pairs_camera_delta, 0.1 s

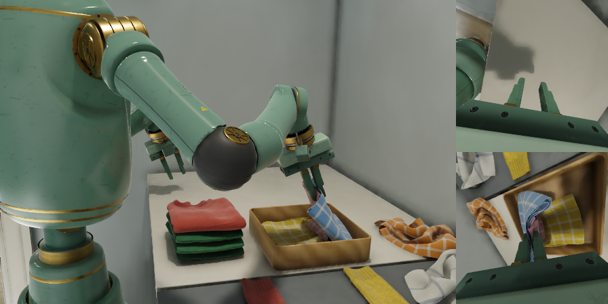R 194 90 900, 36 88 31, -92 38 -2, 7. L -158 62 1263, 29 86 41, 90 -39 20, 30. Base. Camera 1222, 1 -97 -24

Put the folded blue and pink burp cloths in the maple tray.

R: position x=-10 y=+8 z=+0 rotation rx=+0.3 ry=-1.7 rz=-1.5 grip=-7 | L: position x=+0 y=+0 z=+0 | base forward=+0 left=+0 turn_left=+0.0
